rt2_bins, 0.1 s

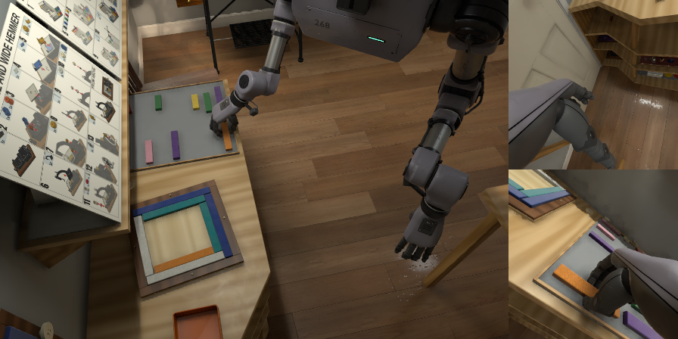R 78 -368 823, 0 0 -100, 64 -77 0, 23, tips 15 27 124, 22 65 126, 5 65 126, -11 40 66, -27 38 59. L 224 299 915, -38 0 -92, -92 -1 38, 96, tips 15 12 123, 26 -105 124, 5 -106 125, -16 -106 122, -40 -102 103. Base. Camera 809 162 1881, -49 -28 -82, -47 88 -3

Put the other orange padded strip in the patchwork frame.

0 128 128 129 128 128 128 237 128 128 128 128 128 128 128 129 128 128 128 128 128 128 128 128 128 128 128 128 128 0 128 128 128 128 128 128 128 128 128 128 128 128 128 128 128 128 128 128
